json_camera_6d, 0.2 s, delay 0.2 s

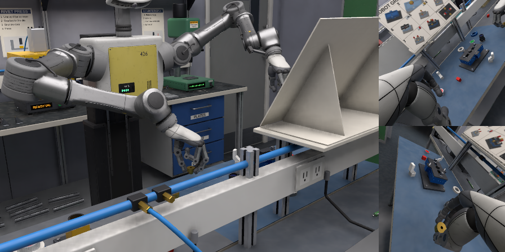R 2 127 1148, 2 96 27, 100 -1 -3, 17, tips 16 35 134, 26 68 135, 6 68 135, -11 45 61. L 345 -134 1498, 2 96 27, -31 -25 92, 12, tips 16 -31 122, 18 -71 123, 7 -47 80, -11 -43 71. Camera 501, -2 -96 -27
{"right": {"position": [0.002, 0.127, 1.148], "rotation": [0.026, -0.272, 0.962, 1.000, -0.009, -0.030], "gripper": 0.017, "thumb": [0.016, 0.035, 0.134], "index": [0.026, 0.068, 0.135], "middle": [0.006, 0.068, 0.135], "ring": [-0.011, 0.045, 0.061]}, "left": {"position": [0.345, -0.134, 1.498], "rotation": [-0.950, 0.101, -0.294, -0.311, -0.254, 0.916], "gripper": 0.012, "thumb": [0.016, -0.031, 0.122], "index": [0.018, -0.071, 0.123], "middle": [0.007, -0.047, 0.080], "ring": [-0.011, -0.043, 0.071]}}

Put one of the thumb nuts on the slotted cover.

{"right": {"position": [0.006, 0.121, 1.149], "rotation": [0.000, -0.273, 0.962, 1.000, -0.014, -0.004], "gripper": 0.002, "thumb": [0.016, 0.047, 0.130], "index": [0.025, 0.062, 0.133], "middle": [0.006, 0.062, 0.133], "ring": [-0.011, 0.046, 0.060]}, "left": {"position": [0.345, -0.135, 1.497], "rotation": [-0.950, 0.101, -0.294, -0.310, -0.254, 0.916], "gripper": 0.012, "thumb": [0.016, -0.031, 0.122], "index": [0.018, -0.071, 0.123], "middle": [0.006, -0.047, 0.080], "ring": [-0.011, -0.043, 0.070]}}
